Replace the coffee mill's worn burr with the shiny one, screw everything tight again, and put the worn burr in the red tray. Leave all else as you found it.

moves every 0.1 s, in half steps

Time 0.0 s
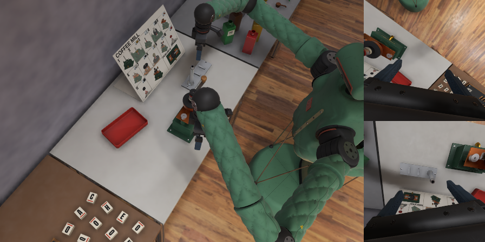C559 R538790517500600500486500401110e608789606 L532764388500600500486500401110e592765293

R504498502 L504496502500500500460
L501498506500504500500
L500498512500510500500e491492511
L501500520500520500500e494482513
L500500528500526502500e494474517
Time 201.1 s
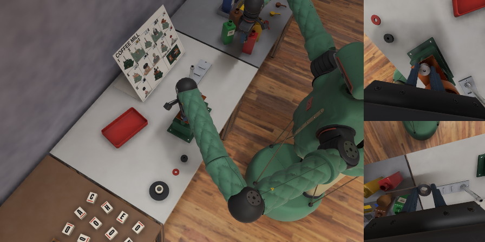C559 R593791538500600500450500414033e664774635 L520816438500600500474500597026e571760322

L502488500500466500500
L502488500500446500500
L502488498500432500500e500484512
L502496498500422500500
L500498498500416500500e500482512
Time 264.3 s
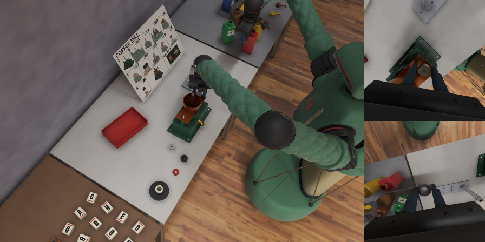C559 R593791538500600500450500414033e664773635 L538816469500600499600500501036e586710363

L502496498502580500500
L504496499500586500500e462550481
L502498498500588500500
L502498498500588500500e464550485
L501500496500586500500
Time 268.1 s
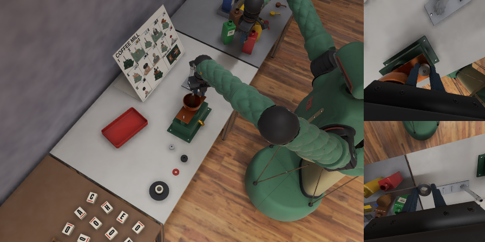C559 R593791538500600500450500414033e664773635 L538816469500600500597500526026e588706365

hold
hold
hold
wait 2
L502498496
L502498496500510502500
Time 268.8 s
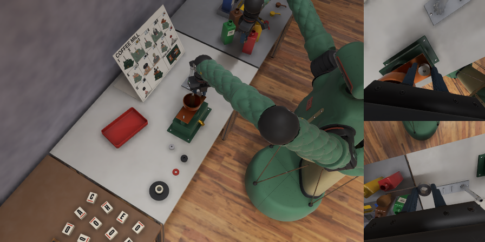C559 R593791538500600500450500414033e664773635 L538816469500600500597500525036e588706365

L502496496500526502500e484516502
L502496498500544500500
L500498498500562500500e466540486
L501500496500574500500
L502498496500584500500e462550479
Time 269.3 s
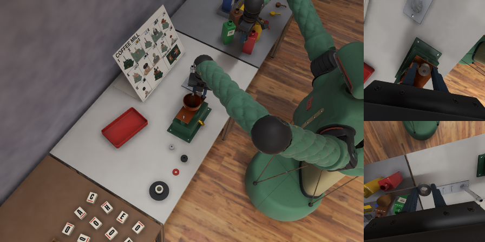C559 R593791538500600500450500414033e664773635 L538816469499600500596501473036e584712360

L502498498500590500500
L502496498500590500500e462552483
L502498498500588500500
L502498498500580500500e469546490
L502498498500570500500
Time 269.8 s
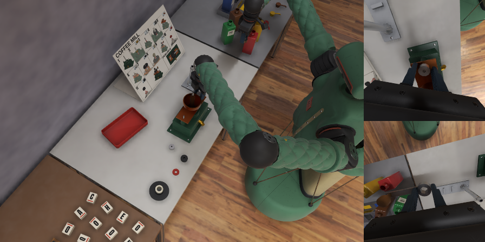C559 R593791538500600500450500414033e664773635 L538816469499600500548500412036e576724353

L500496498500558500500
L501498496500538500500e484524502
L502498498500520500500
hold
hold
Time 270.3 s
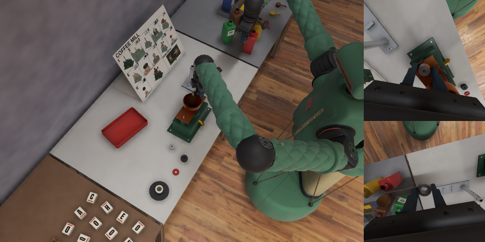C559 R593791538500600500450500414033e664774635 L538816469500600500525500403036e574728352

hold
L502498496500498500464
hold
hold
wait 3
L502496498500492500500
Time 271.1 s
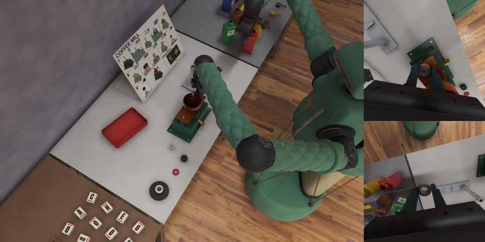C559 R593791538500600500450500414033e664774635 L538816469500600500526500403026e574728352

L502498498500474500500
L502498498500454500500e502486518
L502498498500438500500
L502498498500426500500e513472526
L502498496500416500500
